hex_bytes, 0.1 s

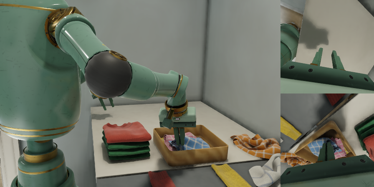R 135 351 781, 17 95 26, -97 10 24, 3. L -156 360 1213, 29 94 20, 89 -34 29, 30. Base. Camera 1222, 0 24 97, 100 -1 0

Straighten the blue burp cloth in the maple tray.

81180481B7C58277AFFFF800800800800800800B93800800800
